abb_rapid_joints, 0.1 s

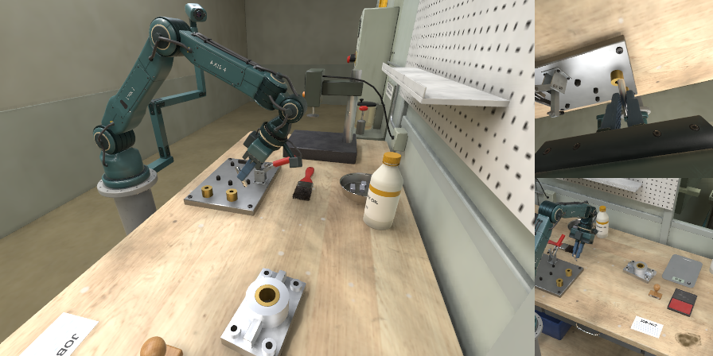R joints 2 42 80 0 94 1, 419 -17 116, -58 2 -81, -4 -100 0, 11. Camera 653 -563 413, -26 85 -47, 96 29 -2
MoveAbsJ [2.3,41.8,80.1,-0.4,93.8,0.5], vmax, fine, tool0;
g_MoveTo 10.8;

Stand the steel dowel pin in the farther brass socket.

MoveAbsJ [4.5,41.6,85.2,1.9,98.2,-1.7], vmax, fine, tool0;
g_MoveTo 0.0;
